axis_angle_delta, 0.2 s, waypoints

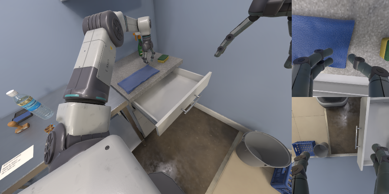R 557 97 1152, 0 0 -100, 0 100 0, 126, tips 0 -75 146, 12 74 147, -12 74 147. L 648 643 954, -4 0 -100, 100 2 -4, 31, tips 0 25 145, 12 -23 146, -12 -23 147. Camera 186 74 1319, 36 59 -72, 73 -66 -18

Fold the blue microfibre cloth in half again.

right position: 0.0 0.0 0.0; rotation: 0.78 -0.59 -0.22 0.1
left position: -0.6 -0.2 -2.3; rotation: -0.48 0.87 0.09 0.1; gripper: 3.0; index: 0.0 0.0 0.0; middle: 0.0 0.0 0.0
